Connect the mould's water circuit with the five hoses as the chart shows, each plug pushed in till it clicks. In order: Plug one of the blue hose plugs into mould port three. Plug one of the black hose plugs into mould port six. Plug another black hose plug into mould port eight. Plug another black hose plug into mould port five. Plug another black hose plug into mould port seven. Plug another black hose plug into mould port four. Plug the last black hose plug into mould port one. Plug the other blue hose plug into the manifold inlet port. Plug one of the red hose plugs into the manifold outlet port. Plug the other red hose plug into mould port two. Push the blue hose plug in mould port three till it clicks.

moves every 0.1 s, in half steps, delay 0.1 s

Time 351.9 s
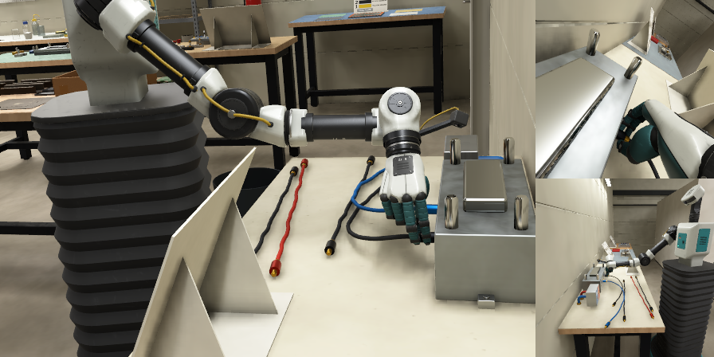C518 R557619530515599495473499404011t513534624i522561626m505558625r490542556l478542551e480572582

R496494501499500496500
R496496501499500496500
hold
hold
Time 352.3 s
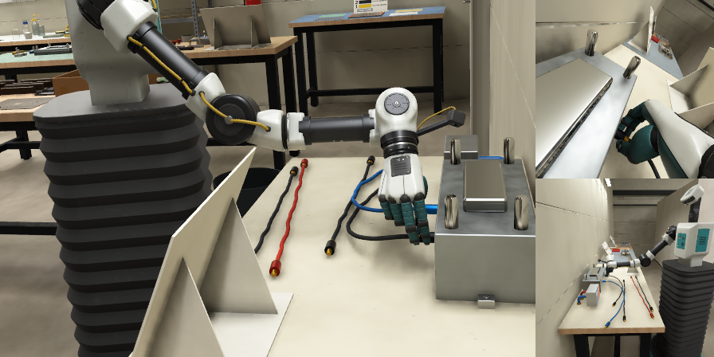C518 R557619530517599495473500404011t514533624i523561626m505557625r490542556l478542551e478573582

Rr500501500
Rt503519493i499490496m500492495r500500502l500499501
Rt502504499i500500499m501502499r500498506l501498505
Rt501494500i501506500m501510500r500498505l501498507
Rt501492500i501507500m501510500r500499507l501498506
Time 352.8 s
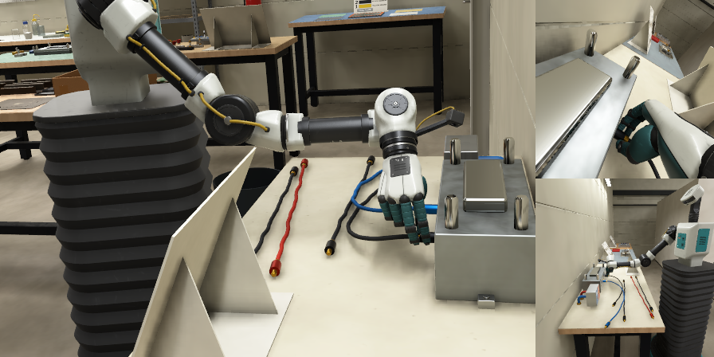C518 R557620530517598495473500404013t514533624i523562625m506559625r490541560l478540554e478573581

Rt501492500i500506500m501509500l500499504
Rt501496500i500502500m500503500r500500504
hold
R497492503t500501500
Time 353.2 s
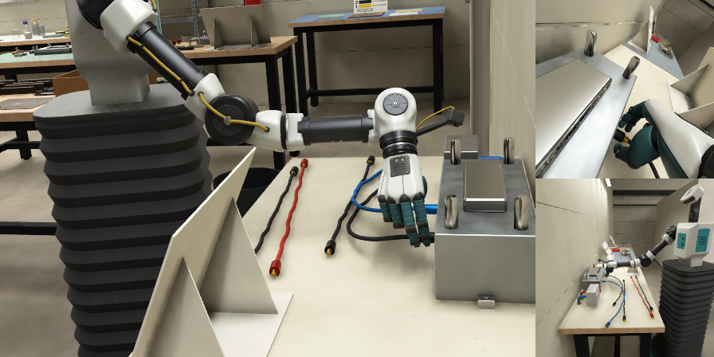C518 R557619529517598495473500404028t515525624i524569625m506569625r490541565l479539559e478573581

R491476504
R481456506
R465436510
R450428515500496502500
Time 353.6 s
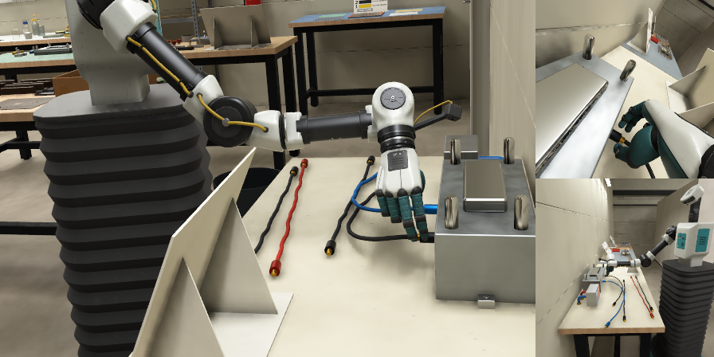C518 R556615530517598495473500404027t515526624i524568625m506568625r490540566l478539559e477575581

R440436523501478506500
R435454530500458510500
R440476533499444513500
R450488533497436515500
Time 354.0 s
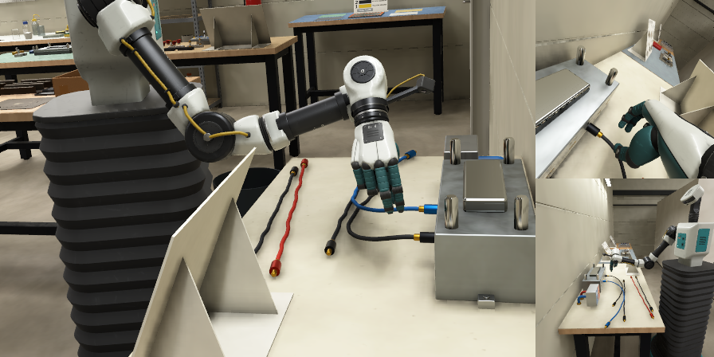C518 R543603535513599498492499400027t515526624i524568625m506568625r490540566l478539559e462584577

R458498534495434515500
R464500532495434513500
R464502532492434512500
R464502532492436512500
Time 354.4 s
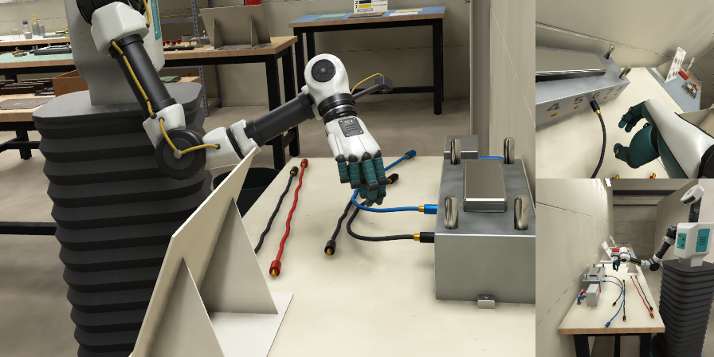C518 R535603541504600499537497407027t515526624i524568625m506568625r490540566l478539559e449589574

R464504532490436510500
R466504532490436508500
R466504532490436508500
R468502531489438506500
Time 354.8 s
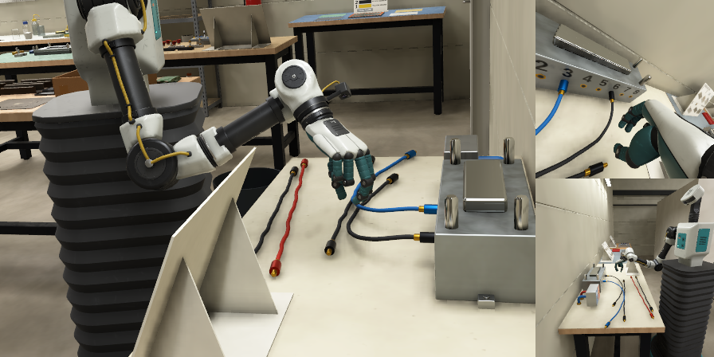C518 R528605547499600492574495433027t515526624i524568625m506568625r490540566l478539559e435590570

R469502527489444504500
R473502524491452504500
R480502521492462502500
R483500518494470501500
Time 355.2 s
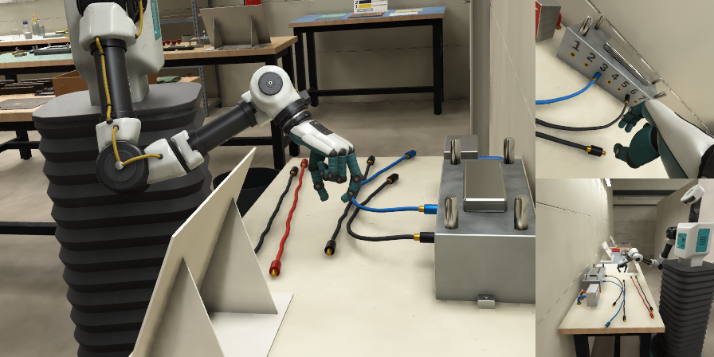C518 R522605551500599484593494464027t515526624i524568625m506568625r490540566l478539559e424589564

R487500515496476501500
R490500512496482501500
R495500507498490500500
hold
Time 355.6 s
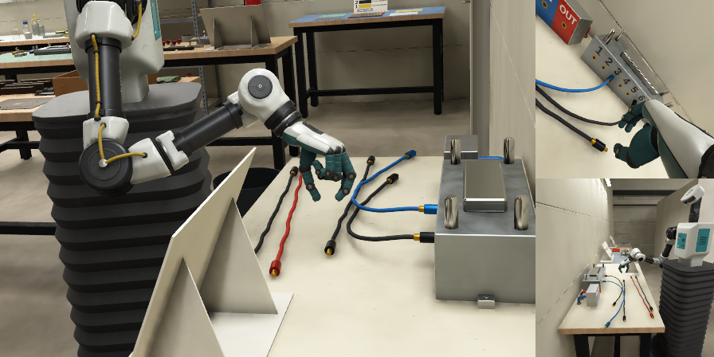C518 R520606553502598481597494478027t515526624i524568625m506568625r490540566l478539559e420587561

hold
hold
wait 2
R502498502
R504498501
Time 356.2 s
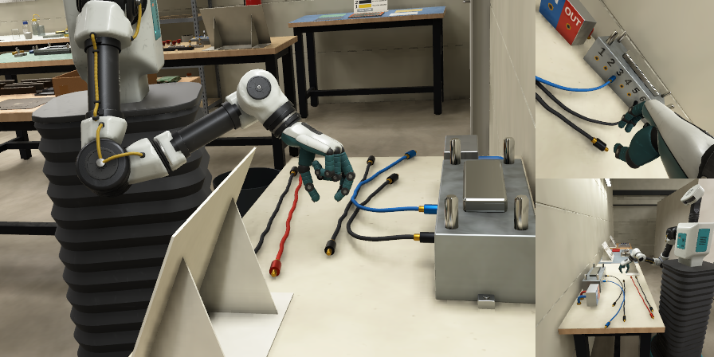C518 R519606553502598481598494480027t515526624i524568625m506568625r490540566l478539559e420587560

hold
hold
hold
R501522504500498500500
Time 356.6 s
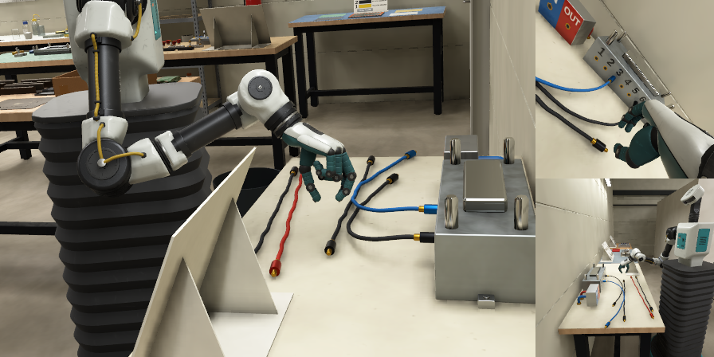C518 R520606553502598481598494480027t515526624i524568625m506568625r490540566l478539559e420587561

R501548506
R499568506
R501572506
R501566504
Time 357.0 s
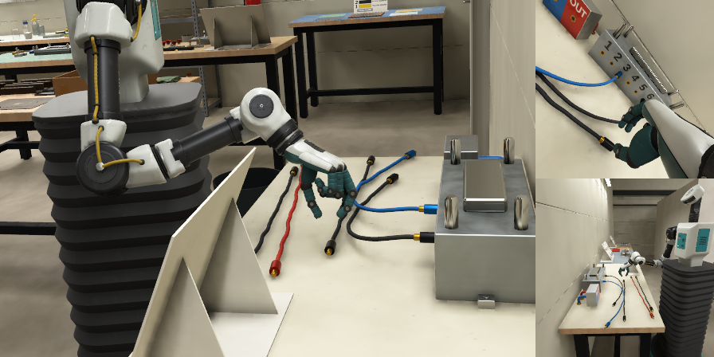C518 R520618554502598481598494481027t515526624i524568625m506568625r490540566l478539559e417590567

R500558502
R500542502
R500530502
R500518502
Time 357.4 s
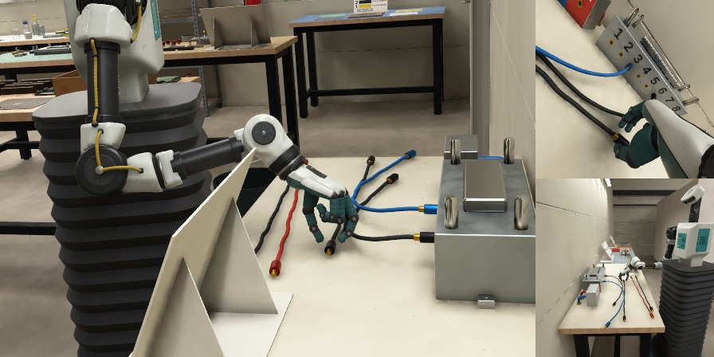C518 R520628554502598481598494481027t515526624i524568625m506568625r490540566l478539559e416591571

R500514502
hold
hold
R500500502500498500500
Rt500500501
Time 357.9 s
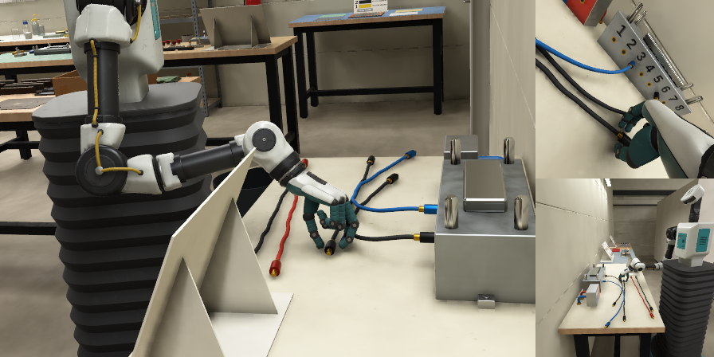C518 R520629554502598481598494481027t515526624i524568625m506568625r490540566l478539559e416592572

hold
R500500500t500504500i500495500m500496500
R500502498t500505500
Rt500506500i500495500m500496500
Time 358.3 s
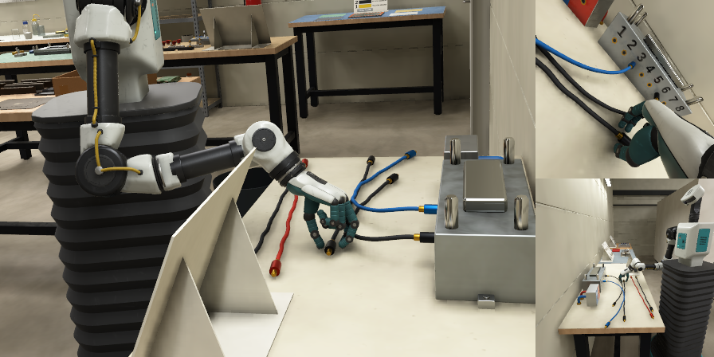C518 R520629554503598481598494481024t515527625i524566625m506566625r490540566l478539559e416591571

Ri500495500m500496500
Rt500505500i500495500m500496500
Rt500506500i500495500m500496500
Rt501504500i500495500m501500500
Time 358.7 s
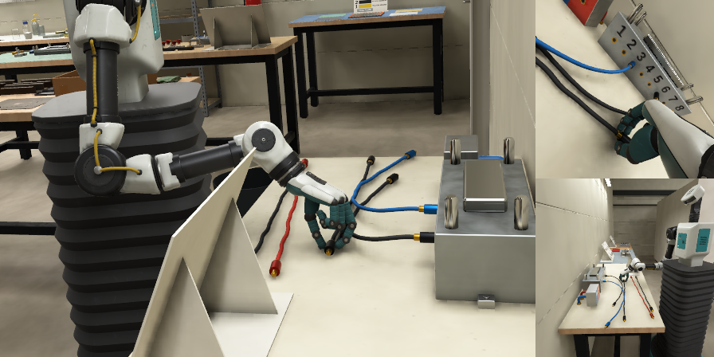C518 R520629554503598481598494481015t514531625i524560626m506562625r490540566l478539559e416591571

Rt501504499i500499500m500499500
Rt502513496i499495498m500495498r500500499
Rt502522492i498491496m499490496r500500497l501500497
R500492502t503527490i497488495m499488495
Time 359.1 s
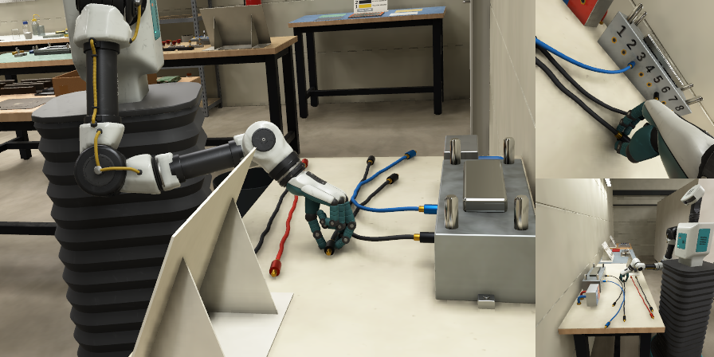C518 R520629554503598481598494481012t514532625i524558626m506561625r490540566l478539559e416591571

R497472507t503525490r500500497
R487450507498490500500t503525490r500500497l501501498
R470440504498474500500t502519494i499491497m500492497l501501498
R461446498500460502500t502518494r500500497l500500498
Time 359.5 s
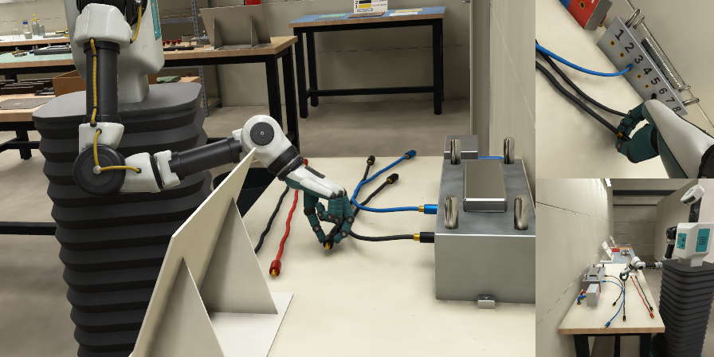C518 R518623554503598481599494486011t514534624i523558625m506561625r490540562l479540555e412588564

R463458492501454506500t502520493m500491496r500500497l500500498
R475468487500454508500t503523491i498488495m499489495l500500498
R500474482499452513500t503526490i498487495m499488494r500501497l500501498
R527474474497448515500
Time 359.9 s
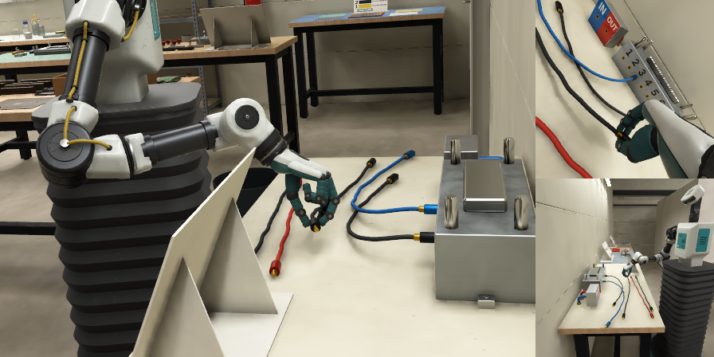C518 R512616552505598482599498516011t515533624i524558625m506561625r490540559l479540553e409566537

R556476463494450520500m500488495l500501499
R570478456490450521500r499501499l500501499
R571482452488450521500
R563484443484448522500
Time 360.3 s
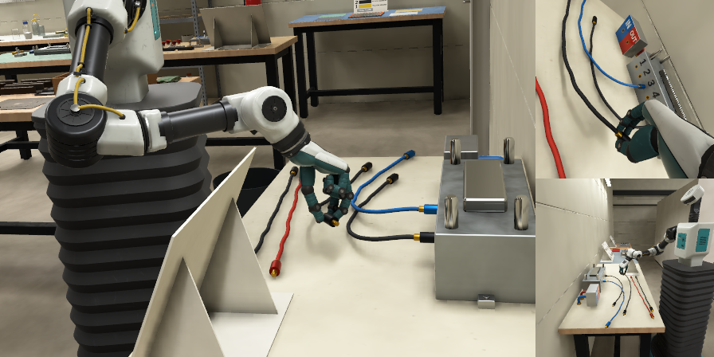C518 R520613545500598478589510544011t515534624i524558625m506561625r490541557l479541551e421563532

R552488436480450521500r500502499
R540492430476450520500
R531498424471452518500
R526500423471454517500
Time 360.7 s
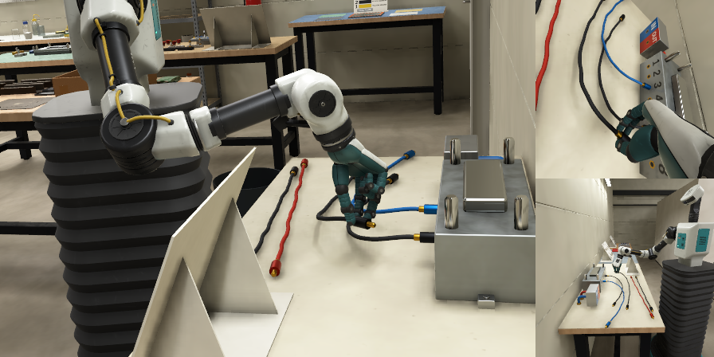C518 R532611530495593463563531571011t515534624i524558625m506561625r490543556l478541551e446570543

R524504429472456514500
R523508438473460510500
R525516454481466506500
R526522468486472503500
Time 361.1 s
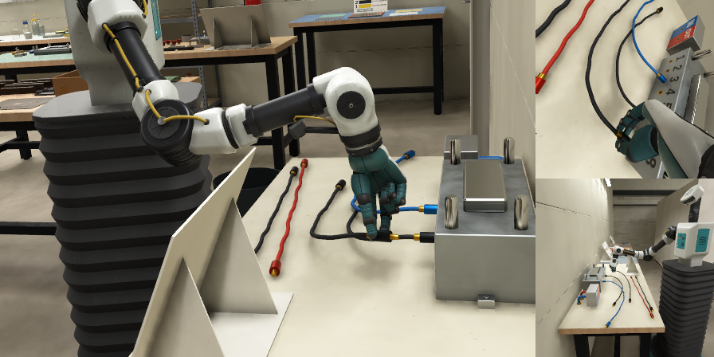C518 R537612515500585447538549579011t515534624i524558625m506561625r490543556l478541551e459569549

R523526483492480500500
R519526492496484499500
R514516497498490498500
Rt503524491i497488496m499489495
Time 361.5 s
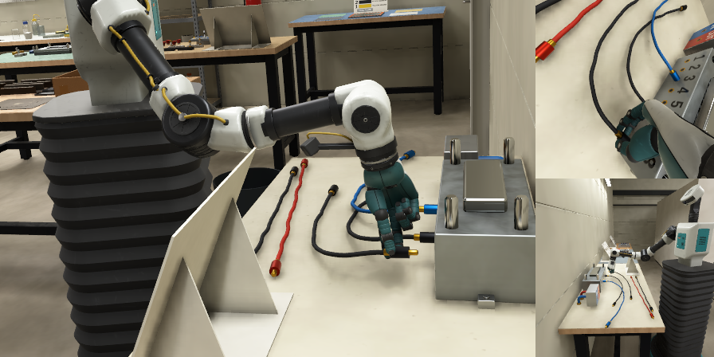C518 R542618511507583445527552581011t515534624i524558625m506561625r490543556l478541551e465568553

R498496502t502522492i497489496
hold
Rt502524491i498487495m500488495
Rt502519493i498489496m500491496
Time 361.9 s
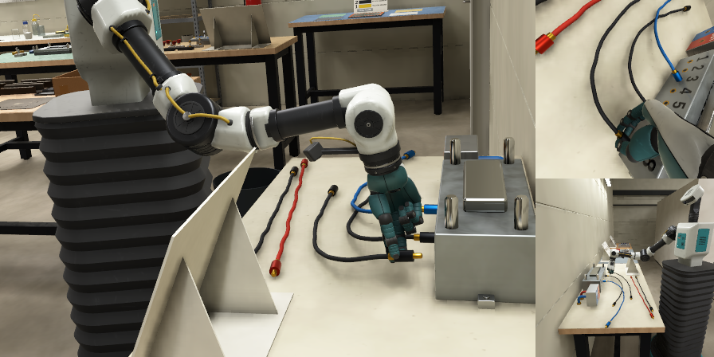C518 R543618511508582444526552581011t515534625i523559626m506561625r490543556l478541551e465568553

Rt501519494i498490497
R496496501
R494494501
hold
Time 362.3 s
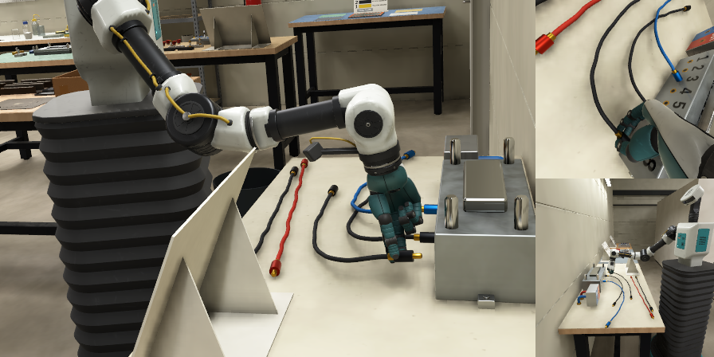C518 R543618511508582444526552581011t516534625i523559626m506561625r490543556l478541551e465568553

hold
hold
R502500500500492502500
R506502499501486506500
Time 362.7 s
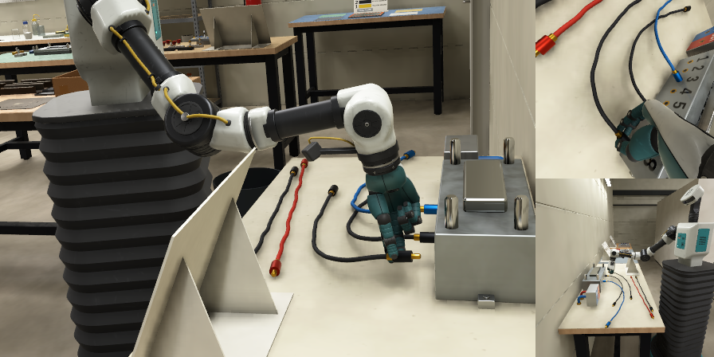C518 R542618511508582444526552581011t516534625i523559626m506561625r490543556l478541551e465568553

R508504498499484506500
R510502498499486504500
R508502498499488504500
R508498498500492502500t501520493i498488496m499490496
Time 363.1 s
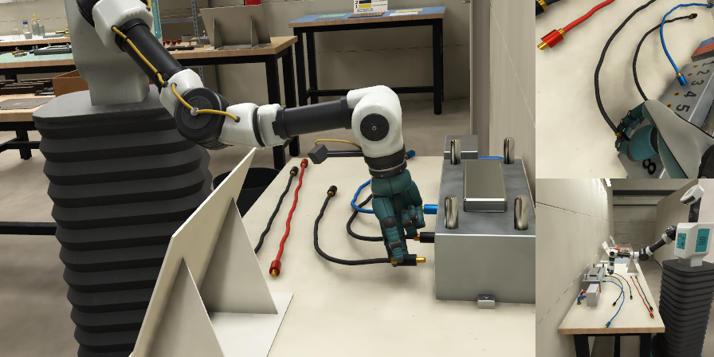C518 R544620510510583445516553583011t516534625i523559626m506561625r490543556l478541551e471565555

R508496500500494502500t502521492i498487495
R510494500500498500500
R510496500t502523491m500490495
R508496500t502524491i498486495m500489495
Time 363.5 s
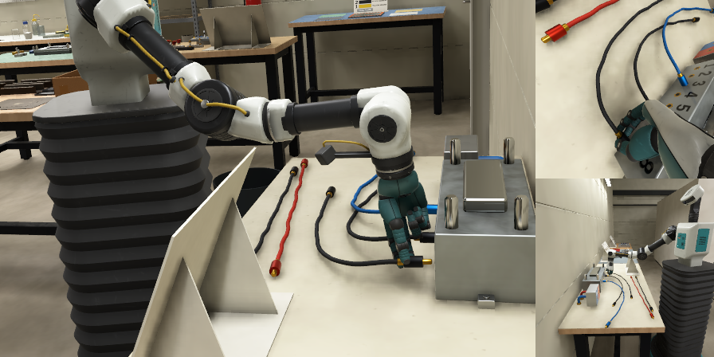C518 R546620510511583446512553584011t516534625i523559626m505560625r490543556l478541551e474563556

R506496501t502526490m500488495
R506494499
hold
Ri497485494
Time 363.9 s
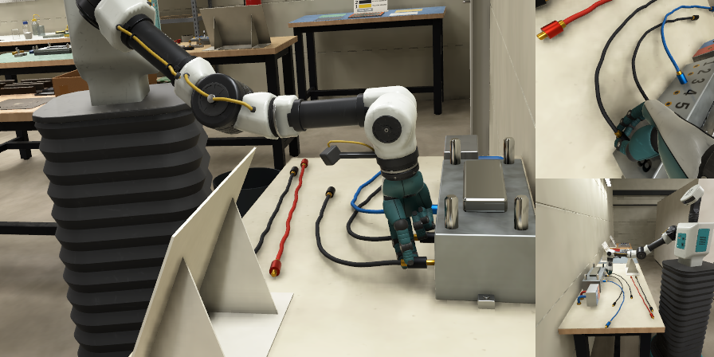C518 R548621509511583446513553584010t517535625i524560626m506560625r490543556l478541551e478560557

hold
hold
R491494504
R481494506
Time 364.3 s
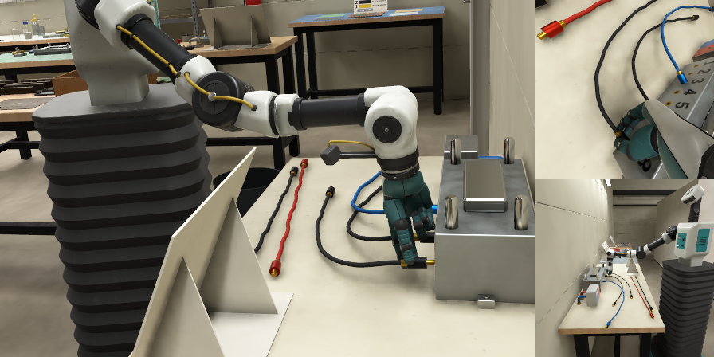C518 R548620509511583446513553584010t517534625i524560626m506560625r490543556l478541551e477561557

R480496504
R489496504
hold
hold
